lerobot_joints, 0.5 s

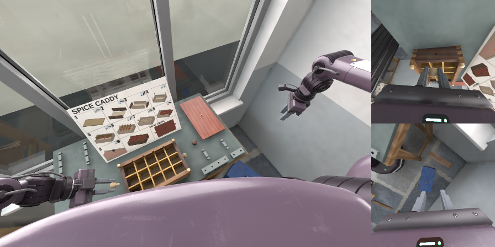R joints 105 73 -127 74 -69 11 -147, 442 -553 151, 0 0 -100, 85 -52 0, 36. L joints 83 108 -122 129 -44 15 19, 239 262 129, 6 -61 -79, 100 10 0, 23. Torso joints 834. Base. Camera 121 -11 711, 52 -8 -85, -15 -99 0
{"right_j1.pos": 105.1, "right_j2.pos": 73.0, "right_j3.pos": -127.2, "right_j4.pos": 73.7, "right_j5.pos": -69.4, "right_j6.pos": 10.6, "right_j7.pos": -147.3, "right_grip.pos": 33, "left_j1.pos": 82.5, "left_j2.pos": 108.2, "left_j3.pos": -121.5, "left_j4.pos": 129.5, "left_j5.pos": -44.4, "left_j6.pos": 14.5, "left_j7.pos": 18.8, "left_grip.pos": 21, "t1.pos": 834.3, "forward.pos": 0.0, "left.pos": 0.0, "turn_left.pos": 0.0}

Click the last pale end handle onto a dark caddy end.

{"right_j1.pos": 104.8, "right_j2.pos": 72.7, "right_j3.pos": -127.3, "right_j4.pos": 73.4, "right_j5.pos": -69.0, "right_j6.pos": 10.7, "right_j7.pos": -147.3, "right_grip.pos": 33, "left_j1.pos": 70.8, "left_j2.pos": 100.0, "left_j3.pos": -133.7, "left_j4.pos": 117.6, "left_j5.pos": -12.5, "left_j6.pos": 20.5, "left_j7.pos": 22.6, "left_grip.pos": 0, "t1.pos": 835.0, "forward.pos": 0.0, "left.pos": 0.1, "turn_left.pos": 0.0}
